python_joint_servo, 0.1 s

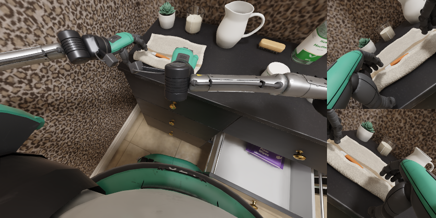R joints 82 19 -93 119 14 -97 101, 464 61 904, 37 8 -93, 93 -6 37, 72, tips 15 3 124, 21 90 125, 4 90 125, -12 91 121, -27 93 108. L joints 57 86 -65 128 40 -24 49, 497 223 903, 32 -22 -92, -86 33 -38, 72, tips 15 -4 124, 21 -91 126, 4 -91 126, -13 -91 122, -28 -92 108. Torso joints 221. Base. Head 14 55. Camera 132 17 1250, 43 14 -89, 24 -97 -4
right.servo_j([1.434, 0.339, -1.630, 2.083, 0.239, -1.700, 1.756])
right.gripper.move(0.072)
right.move_thumb(0.015, 0.003, 0.124)
right.move_index(0.021, 0.090, 0.125)
right.move_middle(0.004, 0.090, 0.125)
right.move_ring(-0.012, 0.091, 0.121)
right.move_little(-0.027, 0.093, 0.108)
left.servo_j([0.986, 1.504, -1.136, 2.238, 0.693, -0.424, 0.863])
left.gripper.move(0.072)
left.move_thumb(0.015, -0.004, 0.124)
left.move_index(0.021, -0.091, 0.126)
left.move_middle(0.004, -0.091, 0.126)
left.move_ring(-0.013, -0.091, 0.122)
left.move_little(-0.028, -0.092, 0.108)
torso.move(0.221)
base.move(0.000, 0.000, 0.000)
head.move(0.243, 0.961)

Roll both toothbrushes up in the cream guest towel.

right.move_thumb(0.015, 0.002, 0.124)
right.move_index(0.021, 0.091, 0.125)
right.move_middle(0.004, 0.091, 0.125)
left.servo_j([0.986, 1.503, -1.136, 2.238, 0.694, -0.424, 0.862])
left.gripper.move(0.061)
left.move_thumb(0.066, -0.048, 0.112)
left.move_index(0.024, -0.123, 0.113)
left.move_middle(0.004, -0.119, 0.122)
left.move_ring(-0.014, -0.109, 0.119)
left.move_little(-0.030, -0.099, 0.106)
head.move(0.242, 0.959)
